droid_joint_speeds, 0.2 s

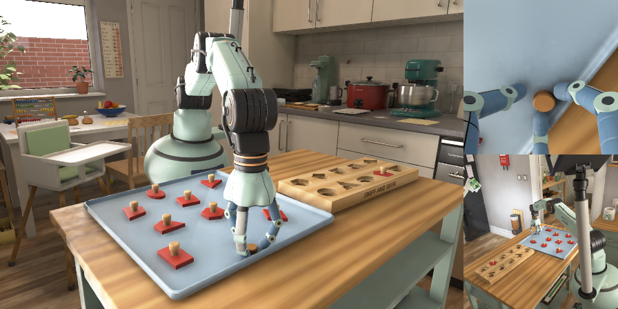R joints 24 57 49 4 67 -27, 605 -272 900, 0 0 -100, 100 3 0, 35, tips 0 -26 146, 22 12 146, -22 13 146. Torso joints 280. Base. Camera 1022 -637 1224, -76 59 -26, 61 79 0

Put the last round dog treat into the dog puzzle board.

[0.00, 0.01, -0.03, 0.00, 0.02, 0.00, 0.90, 0.000, 0.026, -0.008, -0.029, -0.017, -0.014, 0.033, -0.018, -0.013, 0.000, 0.000, 0.000, 0.00]
